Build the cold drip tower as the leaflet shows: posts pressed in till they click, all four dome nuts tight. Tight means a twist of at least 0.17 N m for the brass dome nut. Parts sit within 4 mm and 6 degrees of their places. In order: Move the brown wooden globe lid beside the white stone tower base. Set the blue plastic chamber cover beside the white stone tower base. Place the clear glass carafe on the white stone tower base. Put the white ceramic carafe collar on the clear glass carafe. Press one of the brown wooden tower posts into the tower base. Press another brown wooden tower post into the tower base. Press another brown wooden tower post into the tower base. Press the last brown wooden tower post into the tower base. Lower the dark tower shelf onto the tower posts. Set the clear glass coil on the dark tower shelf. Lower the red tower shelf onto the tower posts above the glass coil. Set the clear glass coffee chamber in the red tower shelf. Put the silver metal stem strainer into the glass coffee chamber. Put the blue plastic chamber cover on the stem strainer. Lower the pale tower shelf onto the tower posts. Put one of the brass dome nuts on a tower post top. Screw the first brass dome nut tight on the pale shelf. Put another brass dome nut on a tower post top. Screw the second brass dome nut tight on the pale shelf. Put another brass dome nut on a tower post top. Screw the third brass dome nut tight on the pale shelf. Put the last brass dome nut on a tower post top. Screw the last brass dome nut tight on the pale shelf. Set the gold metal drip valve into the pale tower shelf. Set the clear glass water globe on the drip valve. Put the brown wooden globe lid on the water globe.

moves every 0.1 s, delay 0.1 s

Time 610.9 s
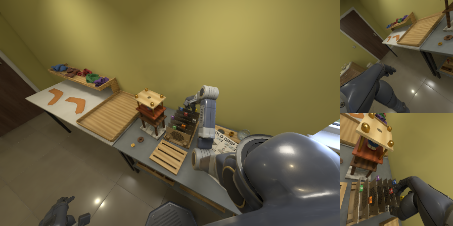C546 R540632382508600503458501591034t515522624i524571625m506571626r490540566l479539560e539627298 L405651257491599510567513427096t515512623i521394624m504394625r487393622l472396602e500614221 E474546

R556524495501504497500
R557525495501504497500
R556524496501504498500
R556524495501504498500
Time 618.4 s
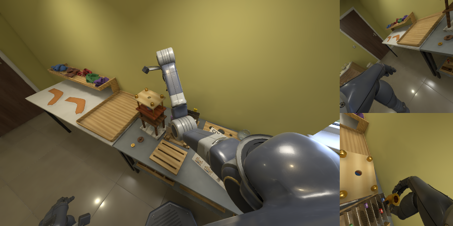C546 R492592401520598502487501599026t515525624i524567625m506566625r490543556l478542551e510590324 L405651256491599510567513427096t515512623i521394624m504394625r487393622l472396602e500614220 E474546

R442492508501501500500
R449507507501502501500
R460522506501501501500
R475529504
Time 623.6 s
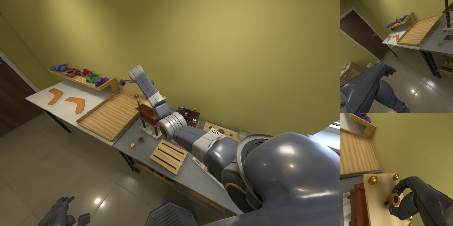C546 R464616406517598502489500599041t515519624i524574626m506574626r490542557l478541551e503591319 L405651256491599510567513427096t515512623i521394624m504394625r487393622l472396602e500614220 E474546

Rm500510499r500499503l500499503
Rr500501504l501499504
Rl501499504
Rr500501503
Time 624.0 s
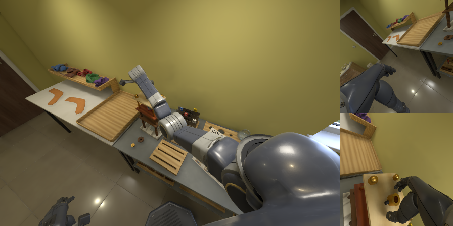C546 R464616406517598502489499599067t515506624i524587626m506588625r490541562l478539557e503591319 L405651256491599510567513427096t515512623i521394624m504394625r487393622l472396602e500614221 E474546

Rr500500502
R501498499l500500501
Rr500499501
R501498498r500499501
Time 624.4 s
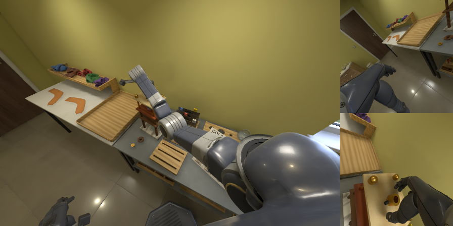C546 R464616406517598502489499599067t515505624i524587626m506588625r490541565l479539559e503591319 L405651256491599510567513427096t515512623i521394624m504394625r487393622l472396602e500614220 E474546

R504492497
R509482497
R523479494500503500500
R542486490500507500500
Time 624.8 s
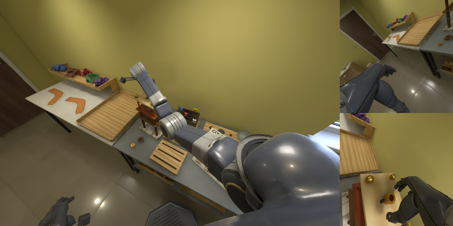C546 R469610405517598502491499600067t515505624i524587626m506588625r490540566l478539560e505592320 L406651256492599510567513427096t515512623i521394624m504394625r487393622l472396602e501614220 E474546

R556495488500510501500
R561499487500512501500
R562500486500512500500
R562499486500512500500
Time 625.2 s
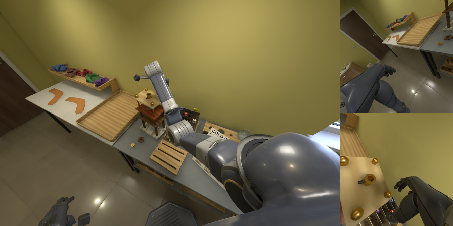C546 R494609400516599501507498600067t515505624i524587626m506588625r490540566l478539560e514604317 L405651256491599510567513427096t515512623i521394624m504394625r487393622l472396602e500614220 E474546

R561499486500512500500
R561500486499512500500
R562500486499512500500
R562500486500512500500
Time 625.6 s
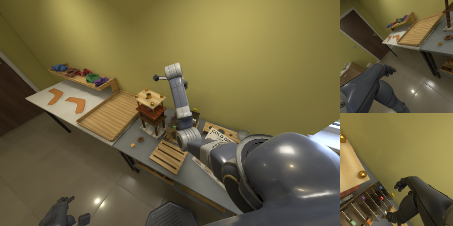C546 R521609394515599498525499597067t515505624i524587626m506588625r490540566l478539560e523611315 L405651257491599510567513427096t515512623i521394624m504394625r487393622l472396602e500614221 E474546

R561503486500512500500
R560505486500512500500
R559508486500512501500
R559512486500512501500
